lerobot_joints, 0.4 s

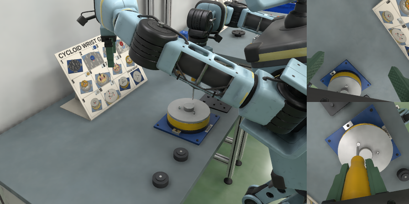R joints 116 17 -81 109 -83 99 24, 392 -16 207, 1 0 -100, -93 37 -1, 27. L joints 134 19 -100 54 -72 100 71, 618 188 303, 0 0 -100, 60 -80 0, 110. Torso joints 447. Base. Camera 12 855 688, 46 -70 -54, -84 -54 0
{"right_j1.pos": 116.4, "right_j2.pos": 16.8, "right_j3.pos": -80.6, "right_j4.pos": 108.6, "right_j5.pos": -82.6, "right_j6.pos": 98.7, "right_j7.pos": 24.4, "right_grip.pos": 24, "left_j1.pos": 133.5, "left_j2.pos": 19.4, "left_j3.pos": -100.2, "left_j4.pos": 53.9, "left_j5.pos": -71.6, "left_j6.pos": 99.7, "left_j7.pos": 71.0, "left_grip.pos": 100, "t1.pos": 447.4, "forward.pos": 0.0, "left.pos": 0.0, "turn_left.pos": 0.0}

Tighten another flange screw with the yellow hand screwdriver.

{"right_j1.pos": 117.2, "right_j2.pos": 13.8, "right_j3.pos": -80.4, "right_j4.pos": 104.0, "right_j5.pos": -82.2, "right_j6.pos": 99.5, "right_j7.pos": 7.5, "right_grip.pos": 0, "left_j1.pos": 133.4, "left_j2.pos": 19.4, "left_j3.pos": -100.2, "left_j4.pos": 53.9, "left_j5.pos": -71.6, "left_j6.pos": 99.6, "left_j7.pos": 71.0, "left_grip.pos": 100, "t1.pos": 447.4, "forward.pos": -0.2, "left.pos": -0.1, "turn_left.pos": 0.0}
